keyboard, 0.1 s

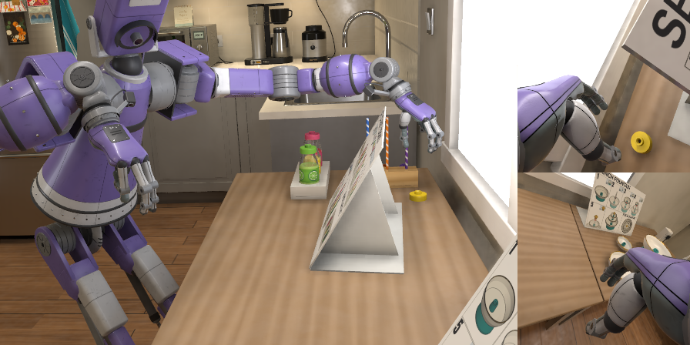R -236 322 967, 0 100 1, 65 1 -76, 67, tips 15 6 125, 24 88 126, 7 88 125, -10 40 66. L 401 398 1514, 7 99 7, -69 0 72, 64, tips 15 -7 124, 24 -86 126, 6 -86 125, -10 -40 66. Base. Camera 548, -2 28 96, 100 6 0

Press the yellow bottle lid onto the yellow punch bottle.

L> f5 x1
